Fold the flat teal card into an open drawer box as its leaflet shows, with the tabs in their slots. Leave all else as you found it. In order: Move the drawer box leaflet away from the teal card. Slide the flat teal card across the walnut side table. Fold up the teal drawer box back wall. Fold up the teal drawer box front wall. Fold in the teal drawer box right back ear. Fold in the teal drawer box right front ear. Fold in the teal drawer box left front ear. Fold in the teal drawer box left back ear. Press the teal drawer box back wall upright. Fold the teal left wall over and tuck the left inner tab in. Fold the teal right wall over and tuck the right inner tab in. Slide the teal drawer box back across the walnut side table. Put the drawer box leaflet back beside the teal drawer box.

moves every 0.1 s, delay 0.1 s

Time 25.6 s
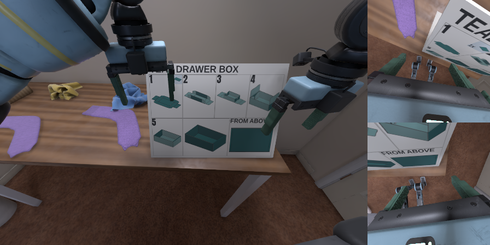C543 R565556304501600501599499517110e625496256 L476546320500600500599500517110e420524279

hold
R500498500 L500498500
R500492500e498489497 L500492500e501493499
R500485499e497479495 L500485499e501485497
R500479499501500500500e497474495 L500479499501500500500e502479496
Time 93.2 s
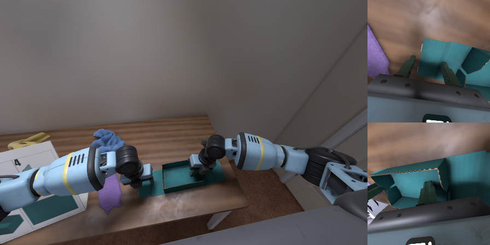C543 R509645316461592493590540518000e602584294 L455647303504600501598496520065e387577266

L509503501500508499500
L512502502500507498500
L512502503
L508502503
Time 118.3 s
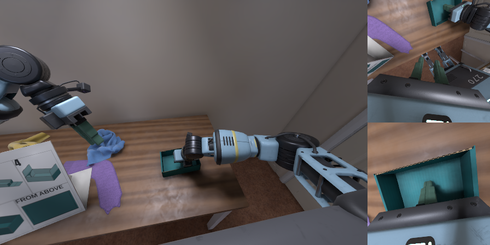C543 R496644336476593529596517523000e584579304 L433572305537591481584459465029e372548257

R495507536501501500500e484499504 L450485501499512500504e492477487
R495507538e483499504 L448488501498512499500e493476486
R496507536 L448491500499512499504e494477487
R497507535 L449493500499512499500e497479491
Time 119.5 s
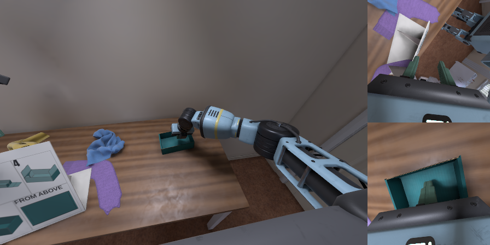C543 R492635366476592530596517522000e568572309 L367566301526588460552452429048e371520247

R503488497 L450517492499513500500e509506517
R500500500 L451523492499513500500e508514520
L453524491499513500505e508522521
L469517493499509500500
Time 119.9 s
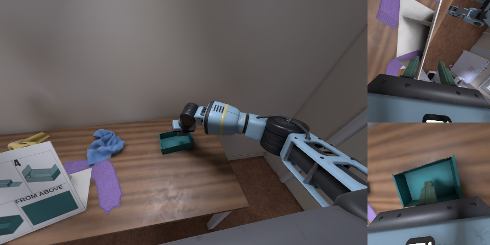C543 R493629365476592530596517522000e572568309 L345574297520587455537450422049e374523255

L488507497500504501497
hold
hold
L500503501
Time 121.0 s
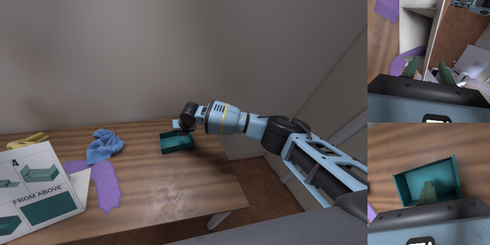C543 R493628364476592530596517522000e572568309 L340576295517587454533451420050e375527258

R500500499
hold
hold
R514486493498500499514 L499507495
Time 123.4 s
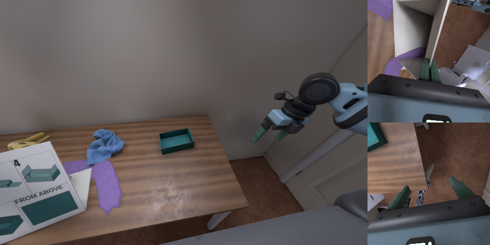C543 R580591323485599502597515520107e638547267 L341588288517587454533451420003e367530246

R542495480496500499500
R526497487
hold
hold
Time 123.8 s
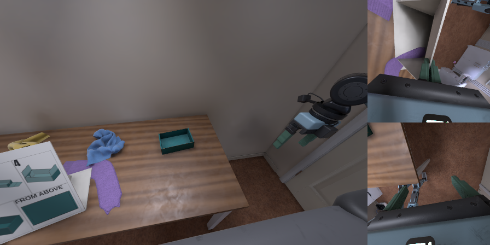C543 R594589317485599497597515520110e643545254 L341588289517587454533451420003e367531246

hold
R500500500
hold
hold
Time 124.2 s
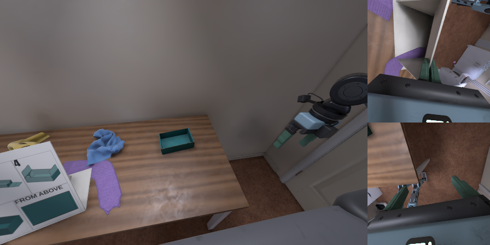C543 R594589317486599497597514520110e644545254 L341588288517587453533450420003e367531246

R500499500
hold
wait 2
L499494500
L501485500
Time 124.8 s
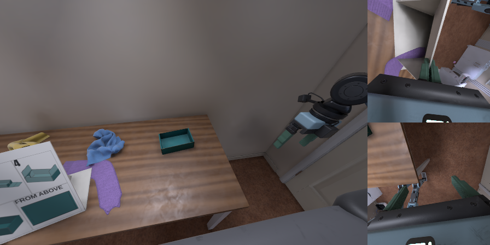C543 R594589317486599497597514520110e644545254 L341588288517587453533451420003e367530246

L512474502
L525469504499501499500
L533478505499502499500
L535491506
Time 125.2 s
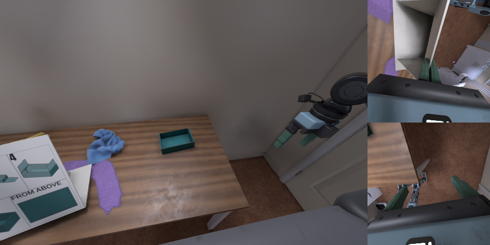C543 R594589317486599497597514520110e644545254 L346579289517587454533451420003e367526244

L536499506500501500500e500493498
L539500506e501493498
L543499507499502499500e504493503
L545500508499502499500
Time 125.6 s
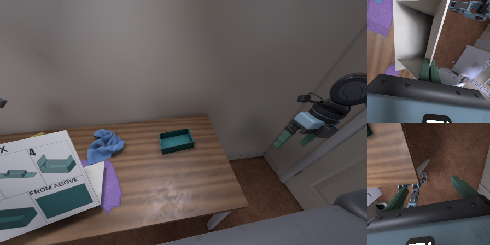C543 R594589317486599497597514520110e644546254 L362577292516587454532451419003e367524242

L546499508499502500500
L548498508499502500500
L550500508499502499500e510493514
L552500509500502499500e513491518
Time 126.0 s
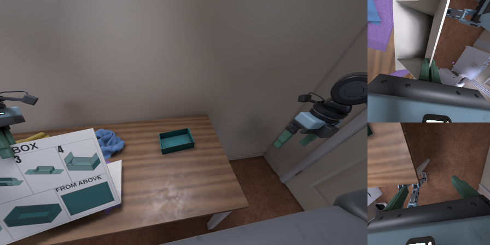C543 R594589316486599497597514520110e644545254 L382576296514587453529451418003e369521245

L552499509499502500500e515491518
L553499509499502500500e517494522
L554499510499502500500e520493523
L555499510500502499500e522493524
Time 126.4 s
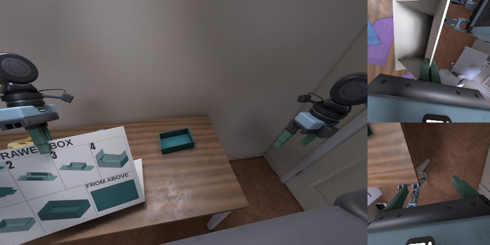C543 R594589316486599497597514520110e644545254 L405577300513587452527450417003e375518253

L555500509500502499500e525494526
L554499509500502500500e527495526
L554500509499502500500e530497527
L554499509499503500500e533495525
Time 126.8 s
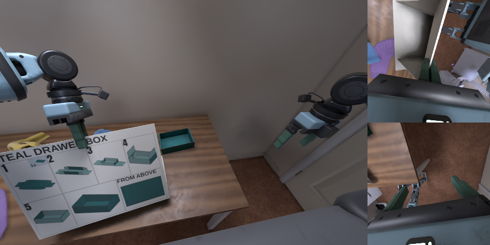C543 R594589316486599497597514520110e644545254 L428577304512587452525451416003e385515264

L552499509e534497524
L551499509500502500500e535498522
L550500508500502499500e535501521
L549499508e536503520
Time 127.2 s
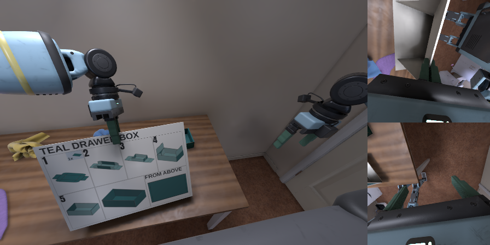C543 R594589317486599497597514520110e644545254 L451577308510587452522451416003e400514274

L547499508499502500500e536503516
L545500507e538503515
L542500507500502500500e536505513
L540499507e536505511
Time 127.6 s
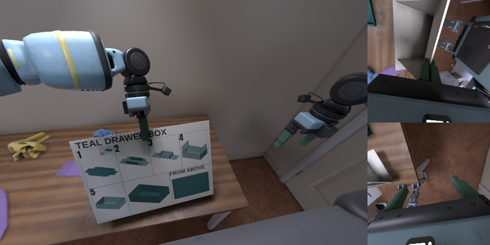C543 R594589317486599497597514520110e644545254 L472577312509587451520450416003e416515282

L537500506e535506510
L535500505500501500500e534506508
L532510505499502499500e532512507
L528521504
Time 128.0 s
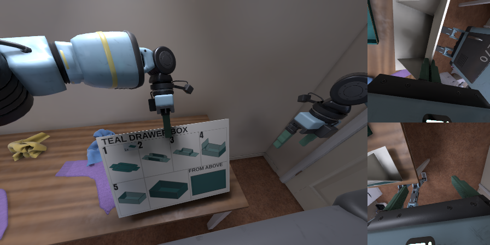C543 R594589317486599497597514520110e644545254 L489577315508587452518451415003e431518286

R500500500 L517521503
L505518501
L499513500e498513504
L499508500e498512504
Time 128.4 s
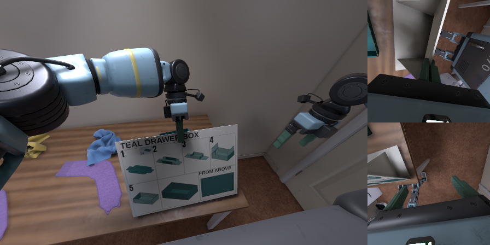C543 R594590317486599497597514520110e644546254 L496586316508587451517450415003e439524289

R500500500 L500504500e498506501
Le499502500
hold
hold
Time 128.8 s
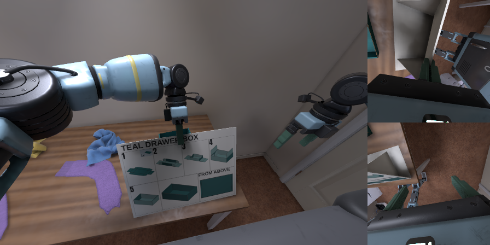C543 R594589317486599497597514520110e644545254 L496588316508587451517450415003e438527289

hold
hold
L501499499
L501498498
hold
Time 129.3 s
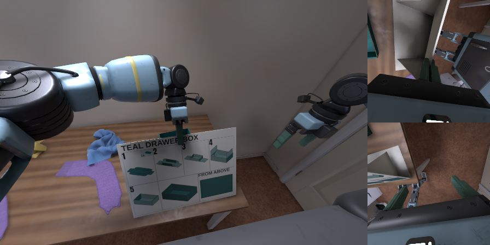C543 R594590317486599497597514520110e644546254 L496588316508587451517450415003e438527290

hold
hold
L500500500500500500519
hold
hold
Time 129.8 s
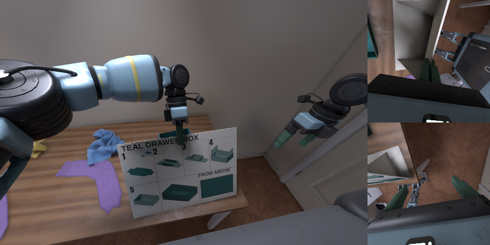C543 R594590317486599497597514520110e644546254 L497588316508587451517450415007e438527289

hold
L500499500500500500522
L500495502
L499486508500500500514
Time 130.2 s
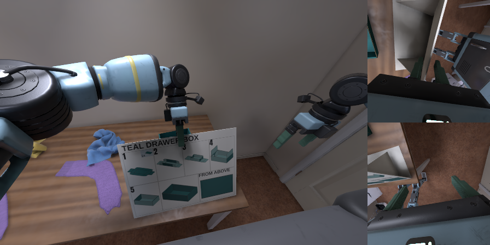C543 R594590317486599497597514520110e644546254 L497588316508587451517450415036e438527290

L497472516
L495461515502499499520
L491456505507498496500e481470491
L483458494511496493526e456462484
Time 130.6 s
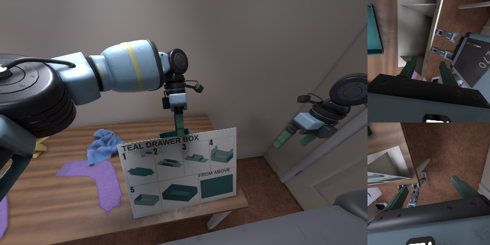C543 R594590317486599497597514520110e644546254 L495577321509587452517451414064e440524289

L473463485512495491500e440465479
L466470481512496491526e433472472
L462478479513496491500e432481468
L468486482510496493500e445490471
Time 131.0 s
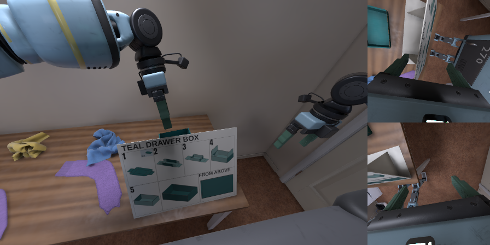C543 R594589316486599497597515520110e644545254 L485560316522593469517465408104e417509280

L483495490e473498485
Le494499496
hold
L501500500500500500500
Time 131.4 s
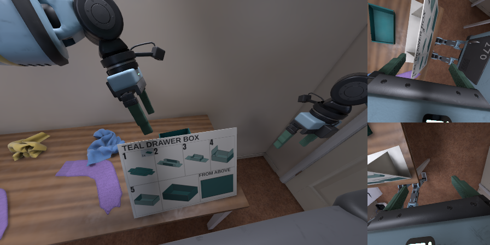C543 R594589317486599497597514520110e644545254 L477557311529593479519473406110e403506272

L499500499
hold
hold
hold
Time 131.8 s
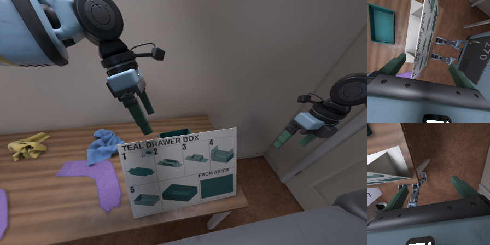C543 R594589317486599497597514520110e644546254 L477557311529593479519473406110e403506272

L500500502
hold
hold
hold
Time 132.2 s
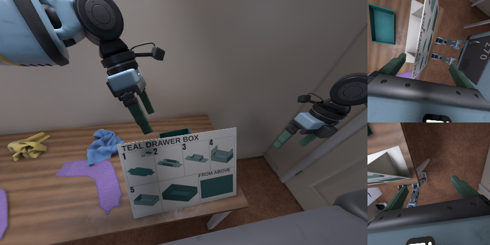C543 R594589317486599497597514520110e644545254 L476557311529593479519473406110e403507272

hold
hold
hold
hold
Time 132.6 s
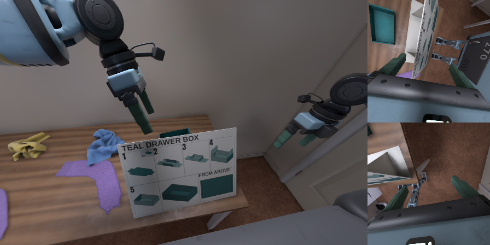C543 R594589317486599497597514520110e644545254 L477557311529593479519473406110e403507272

hold
hold
hold
hold
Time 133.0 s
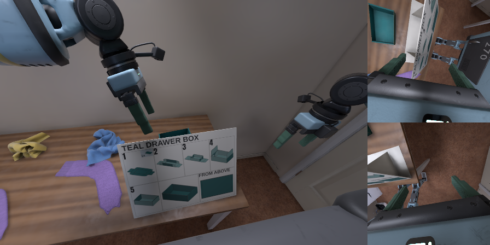C543 R594589317486599497597514520110e644545254 L477557311529593479519473406110e403507272

done
